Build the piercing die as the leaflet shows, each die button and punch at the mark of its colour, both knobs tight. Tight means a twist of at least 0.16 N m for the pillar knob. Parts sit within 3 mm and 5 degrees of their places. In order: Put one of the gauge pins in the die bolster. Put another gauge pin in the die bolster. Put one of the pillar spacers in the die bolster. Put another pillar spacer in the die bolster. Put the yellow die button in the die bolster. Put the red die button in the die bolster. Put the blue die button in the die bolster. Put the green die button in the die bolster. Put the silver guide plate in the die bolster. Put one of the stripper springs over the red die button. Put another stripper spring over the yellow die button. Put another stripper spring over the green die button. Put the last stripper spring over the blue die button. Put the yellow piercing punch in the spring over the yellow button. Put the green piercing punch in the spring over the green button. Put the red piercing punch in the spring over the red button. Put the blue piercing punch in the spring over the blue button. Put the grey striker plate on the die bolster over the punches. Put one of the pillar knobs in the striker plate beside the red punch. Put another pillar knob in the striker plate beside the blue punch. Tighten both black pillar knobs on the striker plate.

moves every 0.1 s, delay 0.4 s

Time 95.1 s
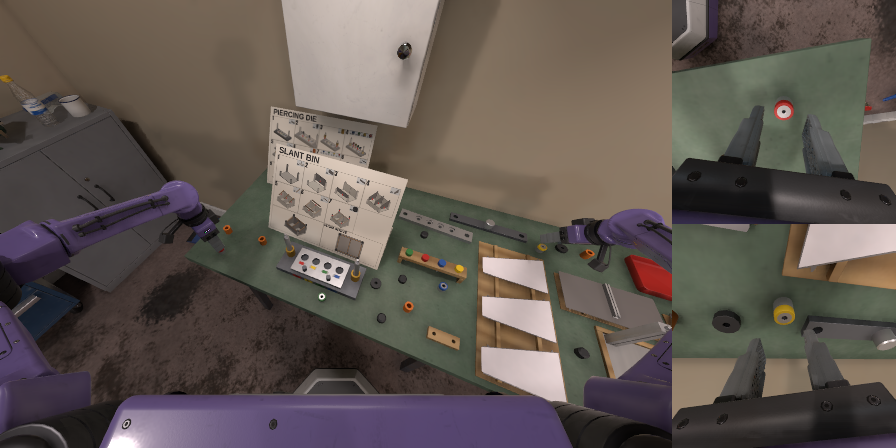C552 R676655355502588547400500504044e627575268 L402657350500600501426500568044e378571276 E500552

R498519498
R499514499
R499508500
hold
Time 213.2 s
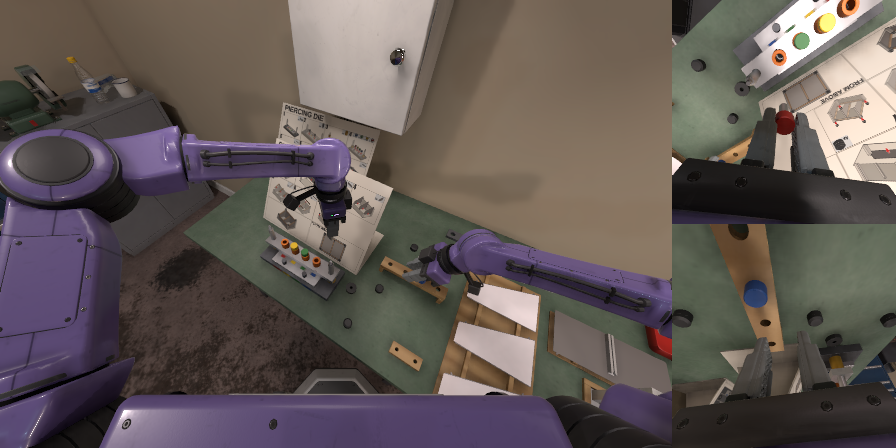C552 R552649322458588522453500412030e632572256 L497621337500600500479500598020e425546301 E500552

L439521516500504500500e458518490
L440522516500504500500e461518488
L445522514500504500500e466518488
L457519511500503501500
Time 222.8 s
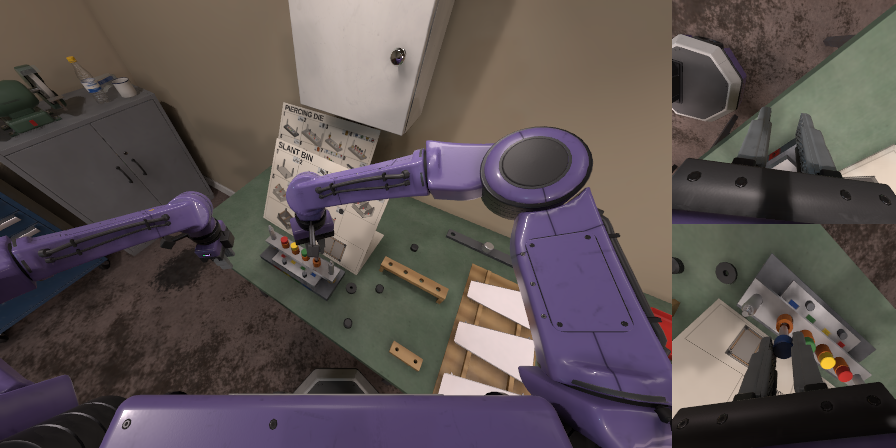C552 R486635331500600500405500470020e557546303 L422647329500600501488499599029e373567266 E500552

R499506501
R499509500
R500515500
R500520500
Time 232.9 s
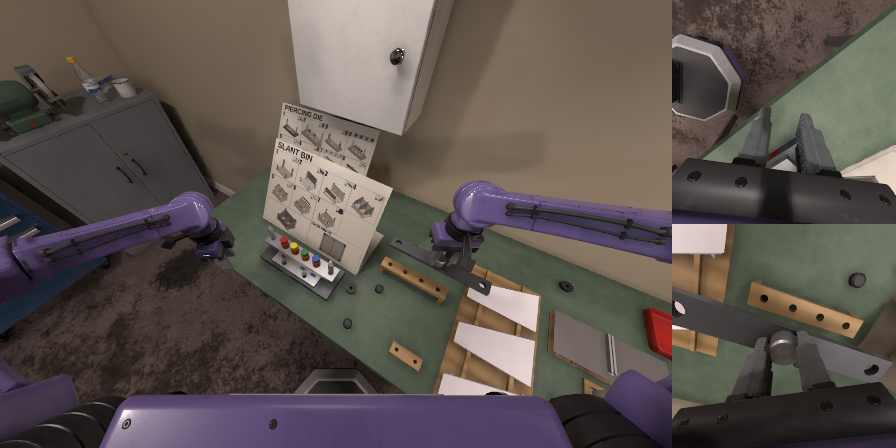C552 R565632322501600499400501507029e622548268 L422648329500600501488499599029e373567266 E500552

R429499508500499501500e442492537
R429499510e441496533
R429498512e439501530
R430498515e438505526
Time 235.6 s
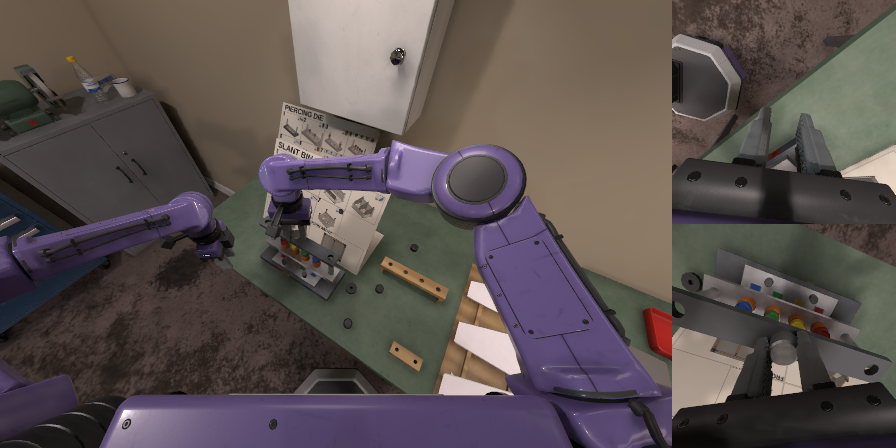C552 R473631340500600499400500505029e544551302 L422648329500600501488499599029e373567266 E500552

R501513499
R501512499
R501509499
R501508499
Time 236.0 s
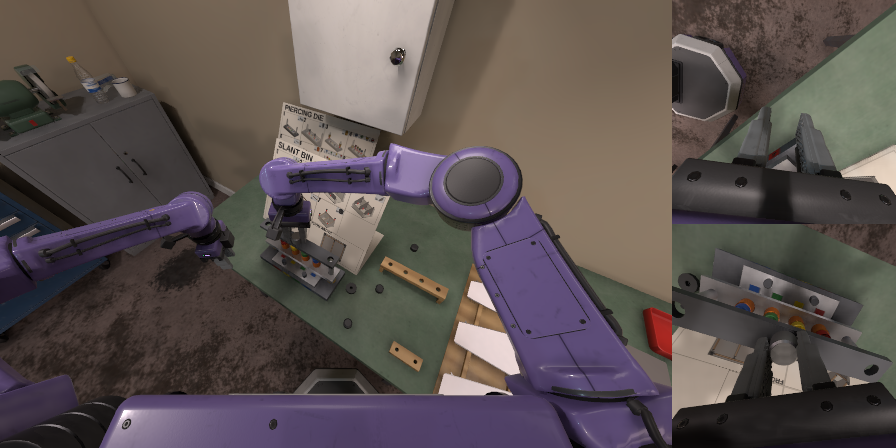C552 R473633339500600499400500505029e544552302 L422648329500600501488499599029e373567266 E500552

R500507499
R500504499
hold
hold
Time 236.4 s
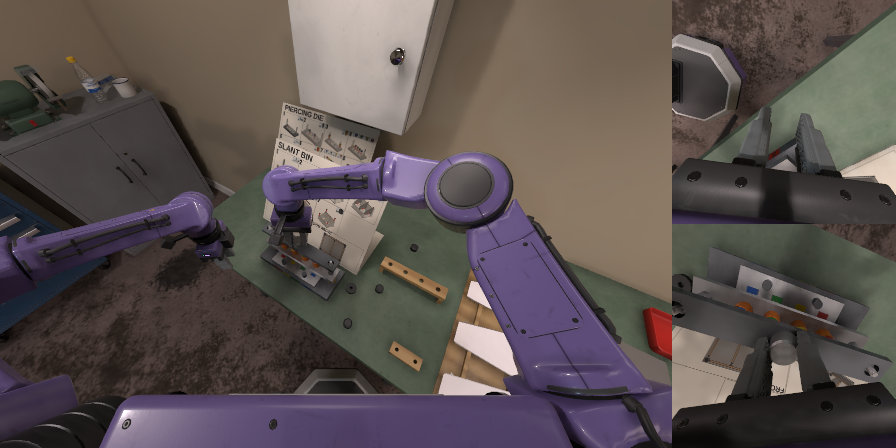C552 R473638339500600499400500505029e543554303 L422647329500600501488499599029e373567266 E500552

hold
R500501499500500500515
R500501499500500500510
hold
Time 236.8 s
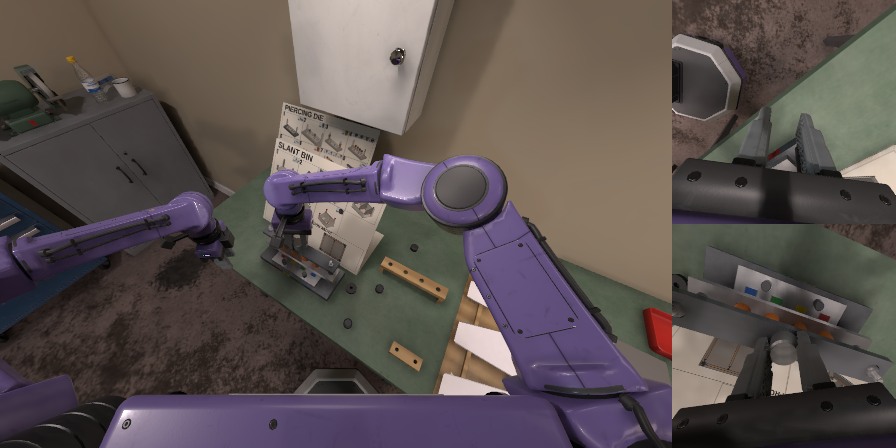C552 R473640339500600499400500505029e543555303 L422648329500600501488499599029e373567266 E500552

hold
L501499500
R501496500 L507497500
R501489499 L516493499500500500505
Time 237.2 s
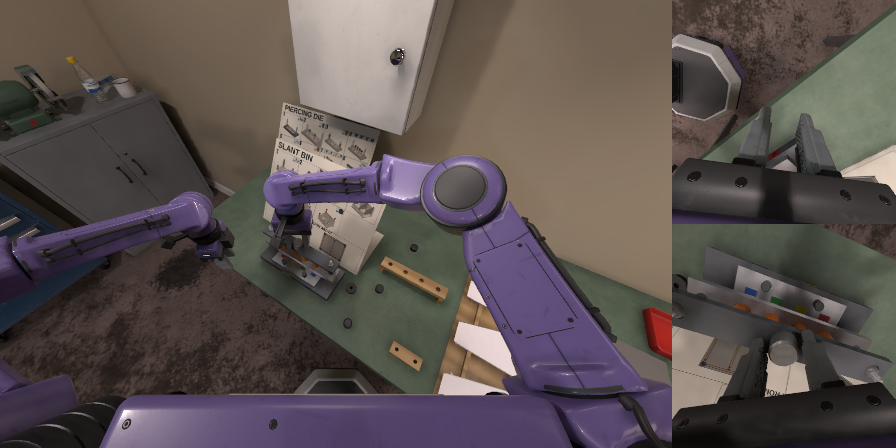C552 R473640339500600499400501505039e542555303 L422648329500600501488499599029e373567266 E500552

R501478499e505490498 L532488497
R503471499e508487498 L547482495500500500509
R513471498500498500500 L557478496
R527478497500496500504 L562476497500500500508
R543489495500493500500 L564476498e533477536
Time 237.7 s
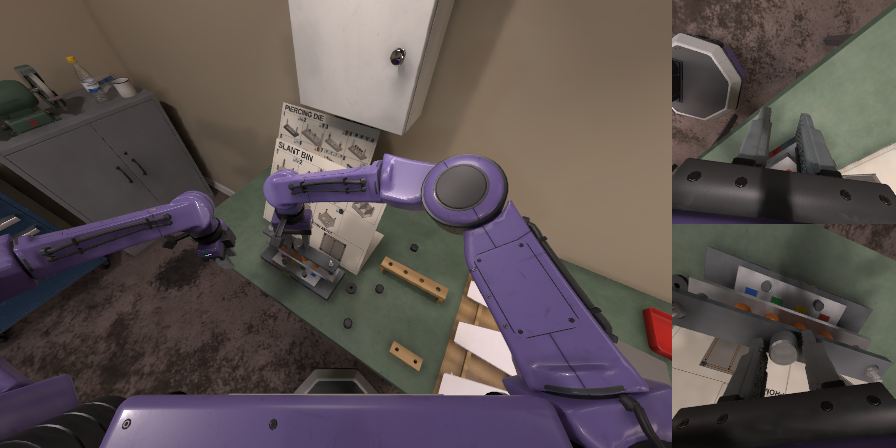C552 R473639339501600499400501505039e543554303 L424647329500600501488499599034e374566267 E500552

R556498494500491500500 L565476498e536479535
R564505493500489500500 L565479497e540481534
R568508492499488500500 L566482497e543483533
R569509491499488500500 L567488496e547485532
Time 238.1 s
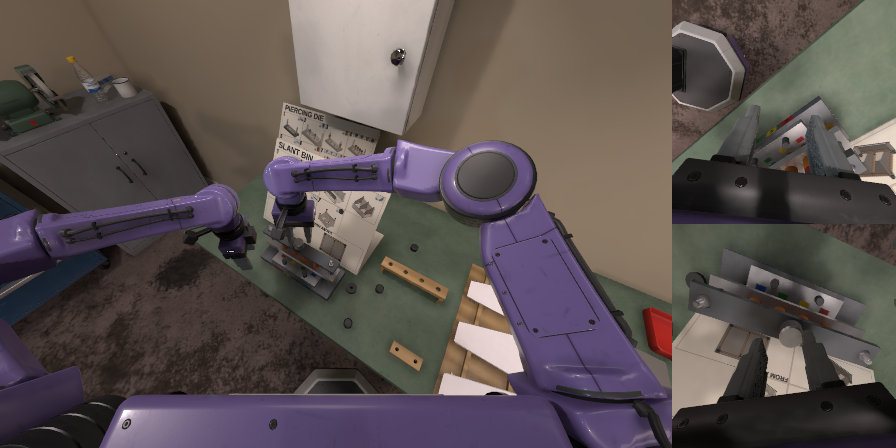C552 R477630339501600500400501503043e548549303 L442640328500600501488499599051e381560277 E500552

R568510491499488499504e562501489 L567493494500501499506e551488530
R568511490500488499500e560504485 L567497492e553491527
R567511490500489499500e559507481 L567498490500500499497e555494523
R567511489500489500500e558509477 L566499487e555496520
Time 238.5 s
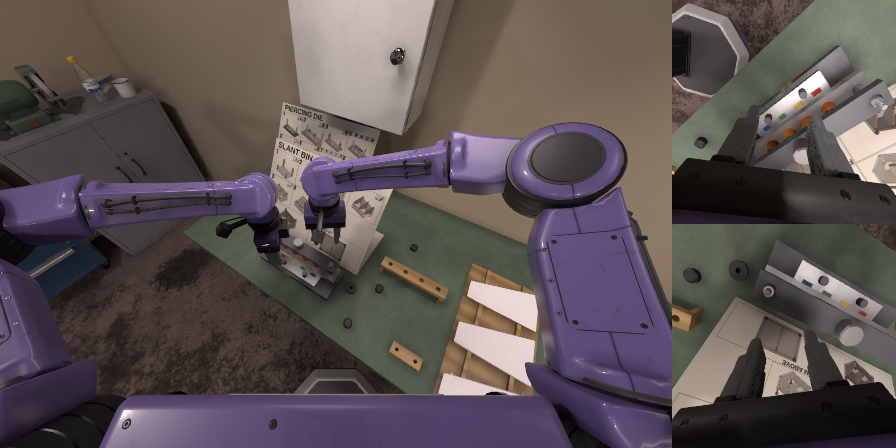C552 R497631337500600500400500491043e567544302 L463633327499600501488499599051e394553289 E500552

R568511489499489500505e556511473 L563503484e554499516
R568511489499488499500e555513469 L554515483e548506514
R568511489499488499500e552516466 L543530485
R567511489500488499500e549517462 L529545489
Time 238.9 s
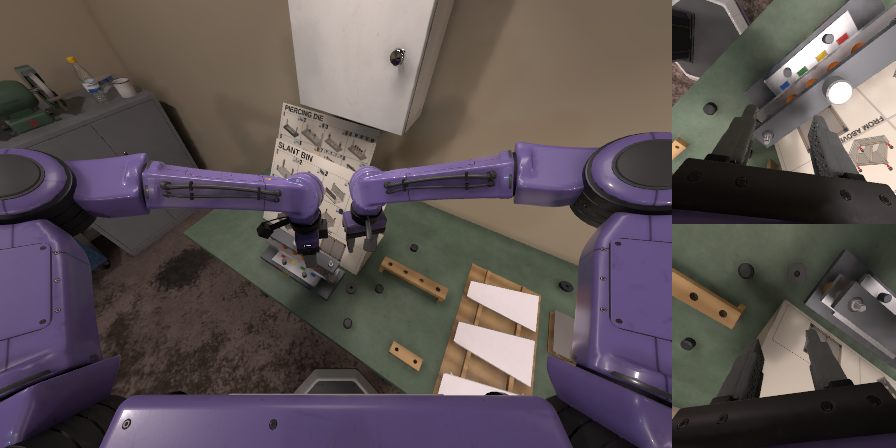C552 R520634334500600500403500477047e588545297 L486631325499600501488499599057e412549299 E500552

R567511489500489499500e547521458 L519554492
R567511489500489499500e544524454 L511554495
R568510490499489499504e539526453 L506548497
R568511490499488499500e535528450 L503535499
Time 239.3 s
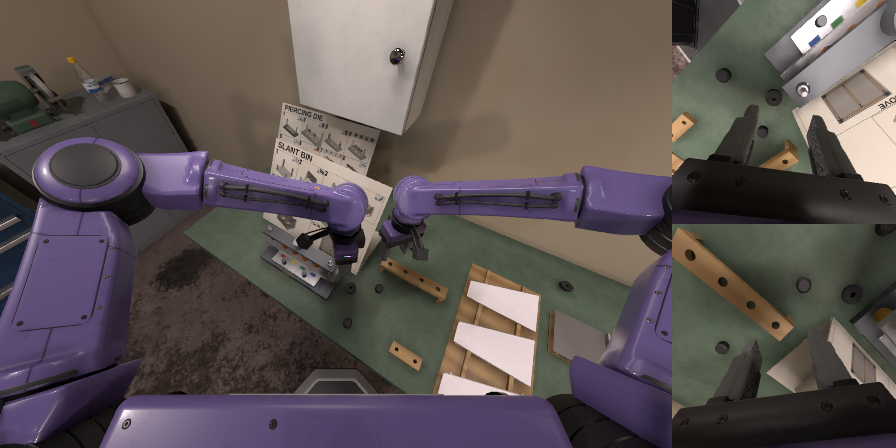C552 R542637330500600500407500464052e607550287 L506635320499600500488500599054e429551304 E500552

R568511491500488499497 L500523500
R568511491500488499500 L500512500
R568511492500489499500
R568511492499489499500
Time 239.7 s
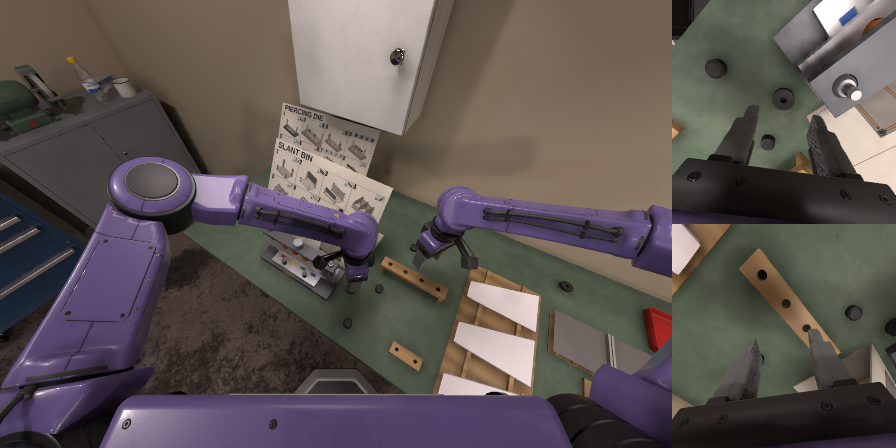C552 R565641326500600500412500452056e623557272 L511652317500600500488500599054e437560307 E500552

R568511492499488499500 L499500501
R569511493500488499500
R570512494500488499500
R570512494500489499500
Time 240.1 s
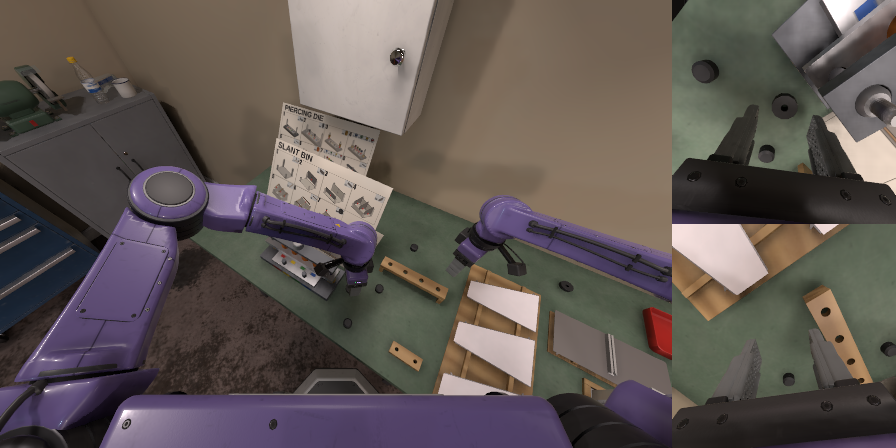C552 R588644324499600501420500440053e632568255 L512659317500600501488500599054e439564308 E500552

R569511494499489499500
R569511495500489499500
R568511495500488499500
R569511496500488499500
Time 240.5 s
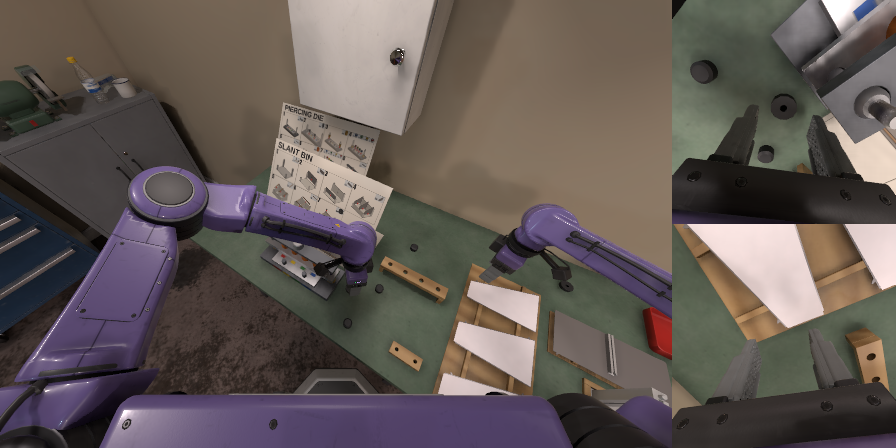C552 R611648322499600501429500430053e634577242 L512659317500600501488499599054e439564308 E500552

R569510496500488499500
R570509498500489499500
R569509499500489499500
R568510500500489498500
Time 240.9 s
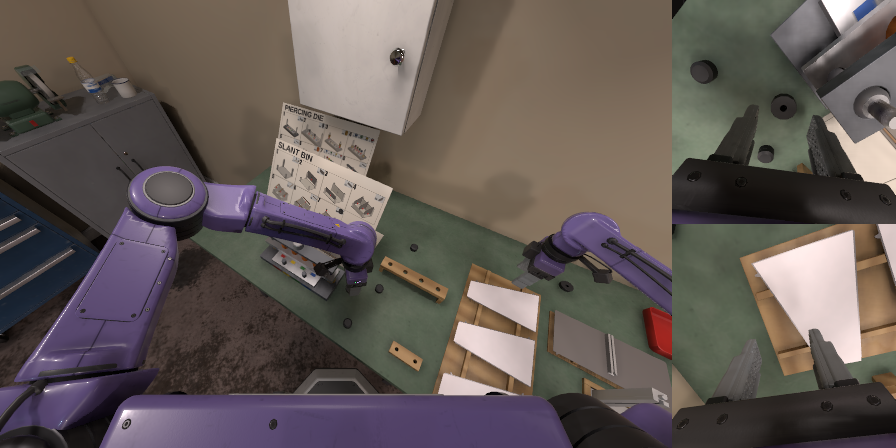C552 R634652320499600500439500421053e634581237 L512659317500600501488499599054e439564308 E500552

R564509501500489498500
R552506502501491498500
R538504502501494498500
R522502502
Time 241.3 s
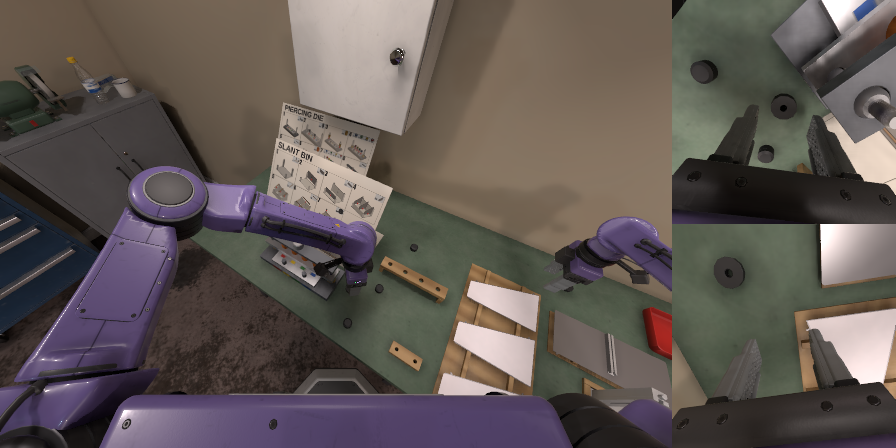C552 R657655319499600500451499413053e634578242 L512659317500600501488499599054e438564308 E500552

hold
hold
hold
R500499500
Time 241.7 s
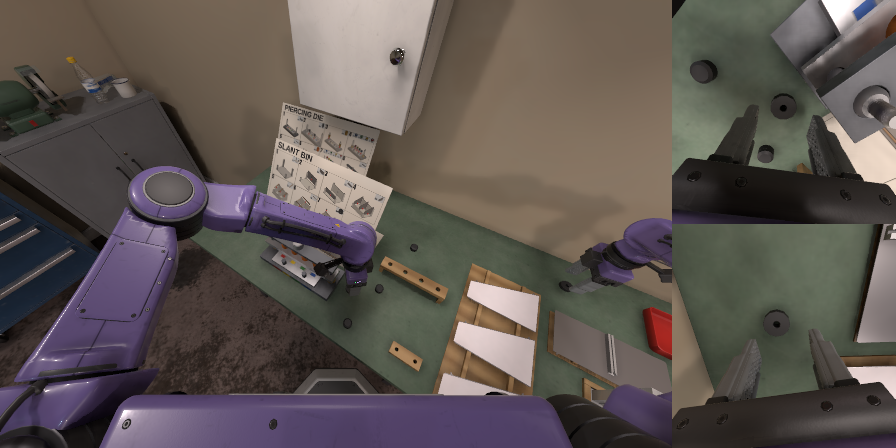C552 R675658319499600500460500408053e632572254 L512659317500600501488499599054e438564308 E500552

hold
hold
L500505499
L500511499
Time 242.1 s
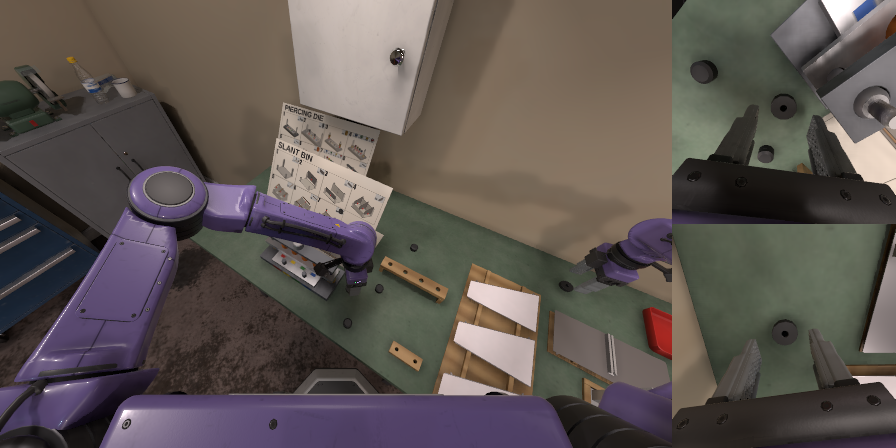C552 R678658320500600500461500408053e632572257 L512659317500600501488499599054e439564308 E500552

L500521499
L500526500
L500525500
L499519500
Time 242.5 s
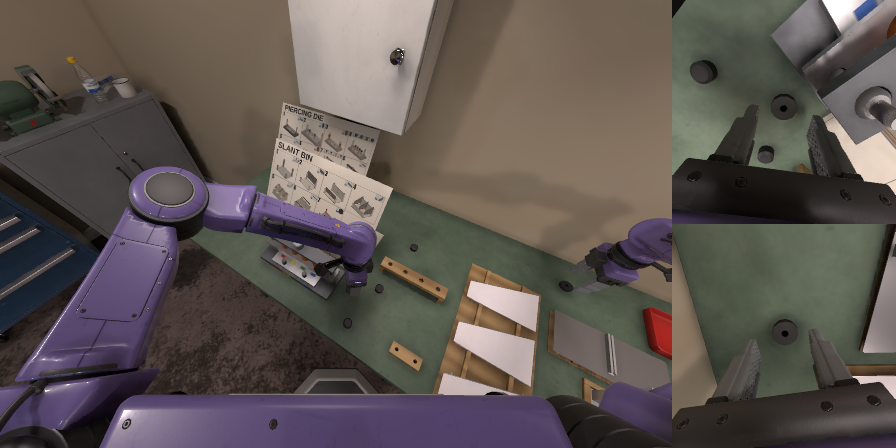C552 R678658320500600500461501408053e632572256 L512659317500600501488499599054e439564308 E500552

L500510499
hold
hold
hold
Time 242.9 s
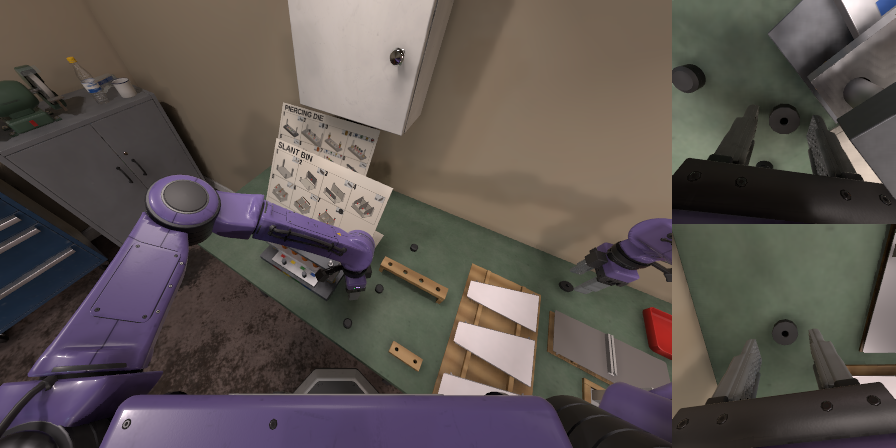C552 R678658320501600500461501408053e632572256 L512667317500600500488500599054e441568308 E500552

L500500500500500500460
L500500501500500500460
L499500500500500500460
L499500500500500500490e496503500
L499499500500500500490
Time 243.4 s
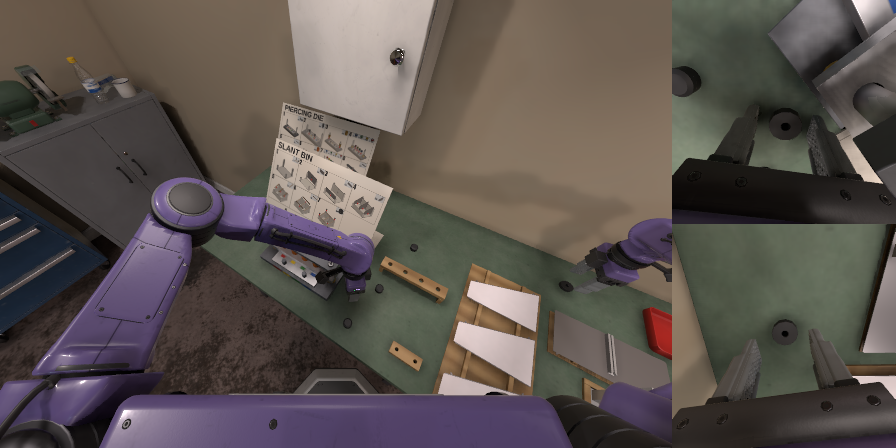C552 R678658320501600500461501408053e632572256 L512669317500600501488499599054e442569309 E500552

L500495500500500500490
L500489500
L500482500
L500477500
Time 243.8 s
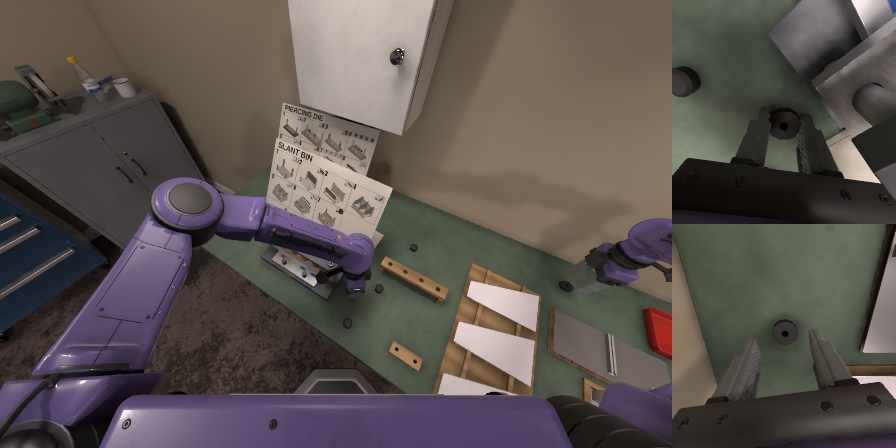C552 R678658320501600500461501408053e632572256 L512669317500600501488499599031e441569308 E500552

L500477500
L500482499
L500489500
hold
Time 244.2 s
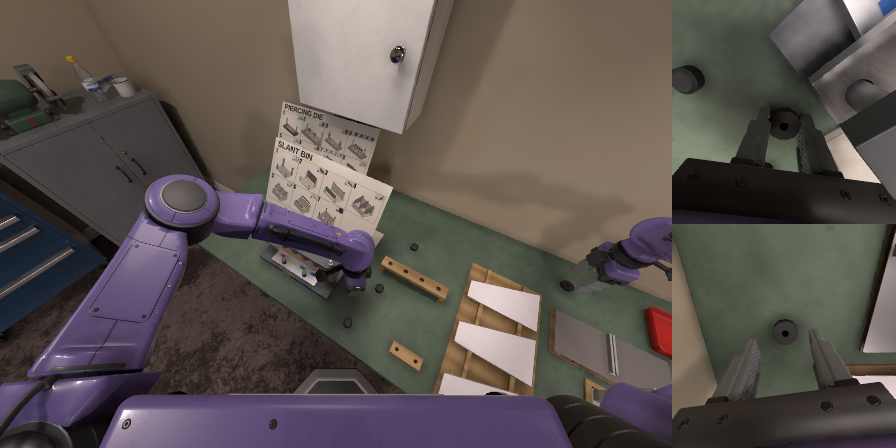C552 R678657320501600500461501408053e632572256 L512665317500600501488499599031e440567308 E500552

hold
hold
hold
L499495506500498500500
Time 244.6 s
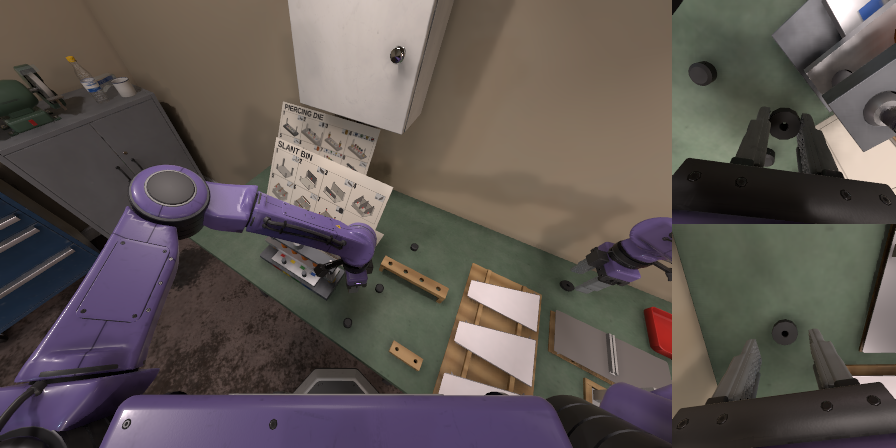C552 R678657320501600500461501408053e632572256 L512659317500600501488499599031e439563308 E500552

L498489513500495500500e495497500
L495477527500490500500e492495500
L492468538499486500500
L486462547500482500500
L480461550500480500500
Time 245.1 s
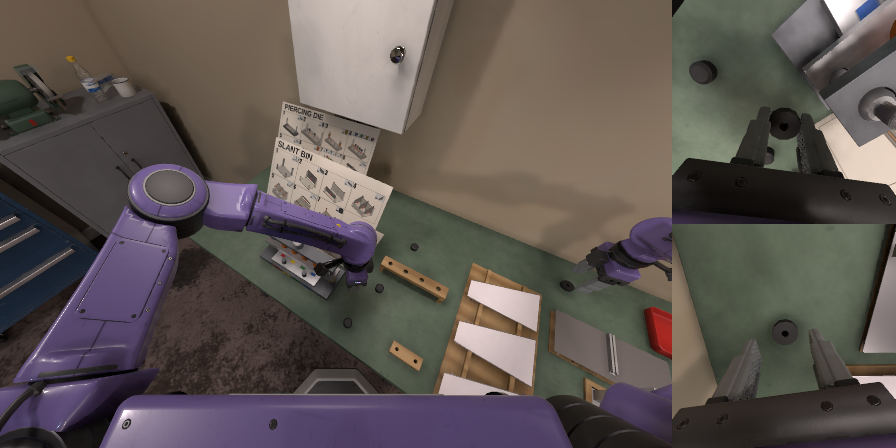C552 R678657320501600500461501408053e632572256 L512658318500600501488499599031e439562308 E500552

L469465548500479500500e481485495
L459470543500477500500e474488494
L448475534500476500500e466488492
L440478526500476500500e461486489
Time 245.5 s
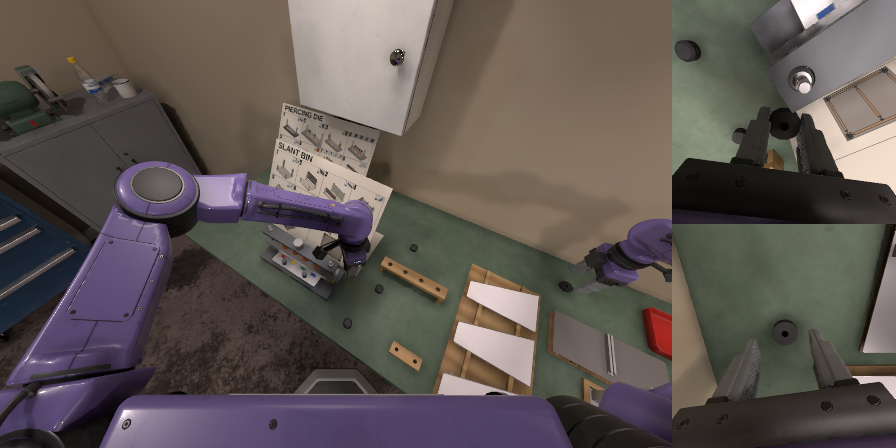C552 R678658319501600500461500408053e632572256 L509650329500600500473500596031e436560307 E500552

L435481517500476500500e456485485
L432484511500475501500e455486482
L432489507499475501500e456489480
L433495507499475501500e459494480
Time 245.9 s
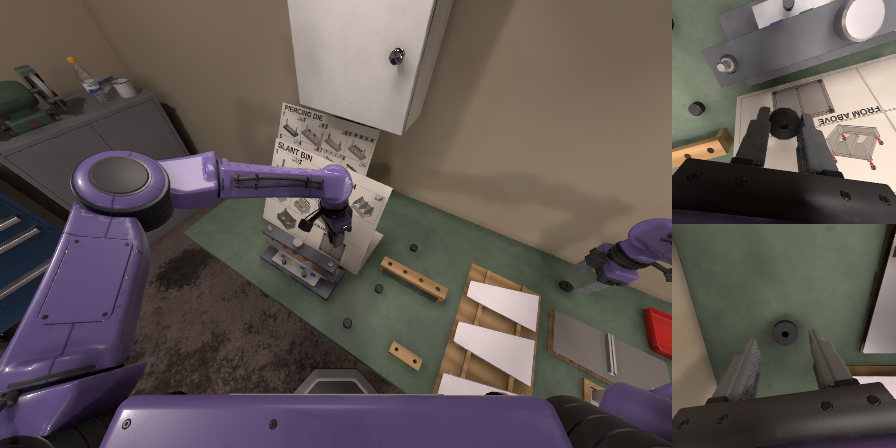C552 R678658320500600500461500408053e632572256 L497639344500600500449500586031e428555305 E500552

L435501510499476500500
L439505512500477500500
L452506512500482500500
L467505510500487501500
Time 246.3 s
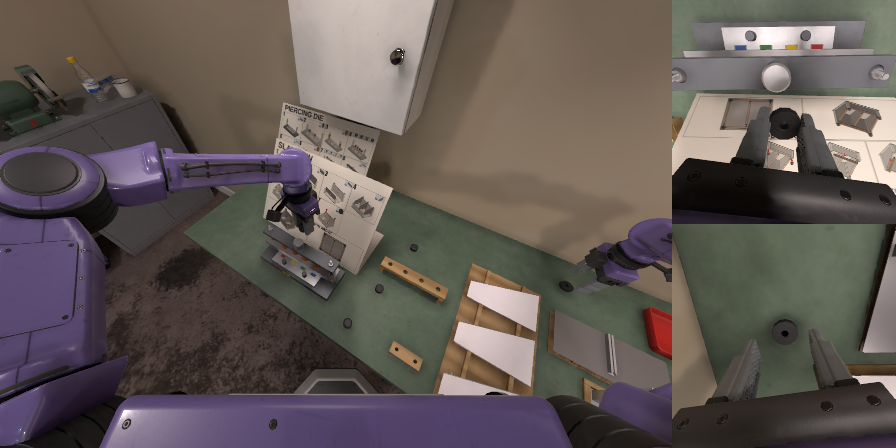C552 R678658320500600500461500408053e632572256 L475633349500600501426500567031e413550300 E500552

L483502506
L493501503
hold
hold
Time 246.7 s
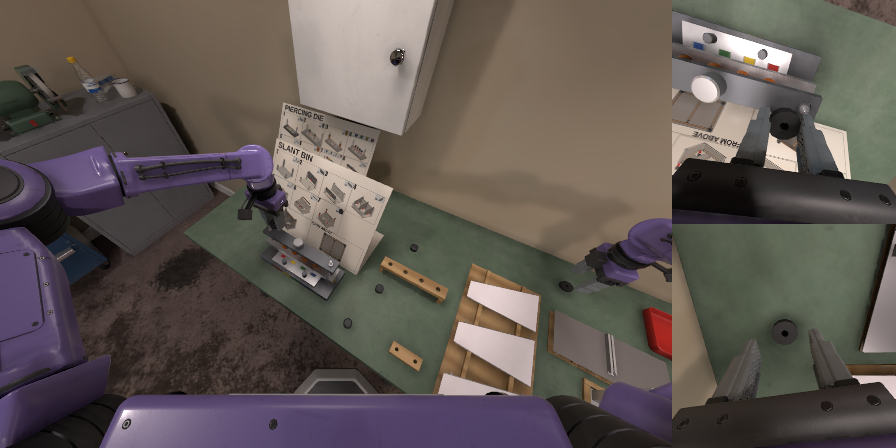C552 R678658320501600500461500408053e632572256 L454634353501600500411501545031e402550294 E500552

hold
L500501499
L501502498
L501504498
